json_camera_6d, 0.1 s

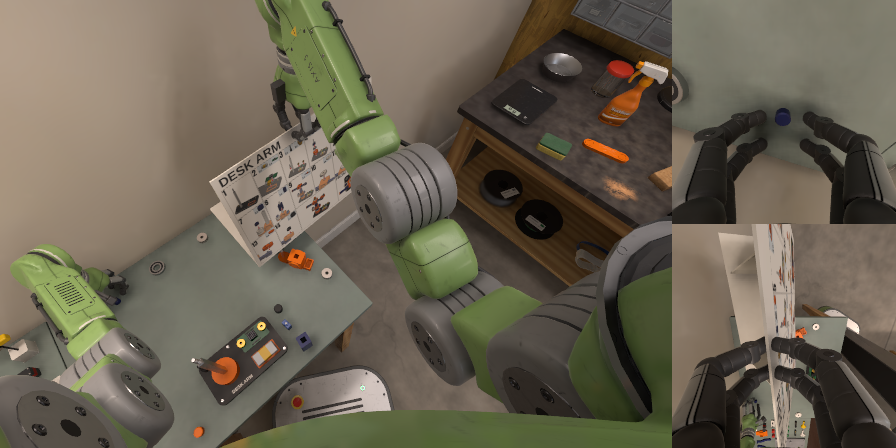R -63 -183 651, -1 49 87, 68 64 -35, 0, tips 18 -19 143, 18 -7 139, -18 -6 140, -18 -18 143. L -599 195 858, -13 43 89, -43 79 -44, 40, tips 18 28 146, 18 -28 147, -18 -28 147, -18 28 147. Base. Camera 862, 0 -49 -87
{"right": {"position": [-0.063, -0.183, 0.651], "rotation": [0.729, -0.592, 0.344, 0.685, 0.638, -0.353], "gripper": 0.000, "thumb": [0.018, -0.019, 0.143], "index": [0.018, -0.007, 0.139], "middle": [-0.018, -0.006, 0.140], "ring": [-0.018, -0.018, 0.143]}, "left": {"position": [-0.599, 0.195, 0.858], "rotation": [0.895, 0.438, -0.085, -0.428, 0.788, -0.442], "gripper": 0.040, "thumb": [0.018, 0.028, 0.146], "index": [0.018, -0.028, 0.147], "middle": [-0.018, -0.028, 0.147], "ring": [-0.018, 0.028, 0.147]}, "base": [0.000, 0.000, 0.000]}

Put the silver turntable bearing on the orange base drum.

{"right": {"position": [-0.064, -0.184, 0.650], "rotation": [0.729, -0.592, 0.343, 0.684, 0.639, -0.352], "gripper": 0.000, "thumb": [0.018, 0.001, 0.134], "index": [0.018, -0.031, 0.120], "middle": [-0.018, -0.032, 0.118], "ring": [-0.018, 0.016, 0.125]}, "left": {"position": [-0.599, 0.195, 0.859], "rotation": [0.895, 0.439, -0.085, -0.428, 0.788, -0.443], "gripper": 0.038, "thumb": [0.018, 0.026, 0.146], "index": [0.018, -0.026, 0.146], "middle": [-0.018, -0.025, 0.147], "ring": [-0.018, 0.025, 0.147]}, "base": [0.000, 0.000, 0.000]}
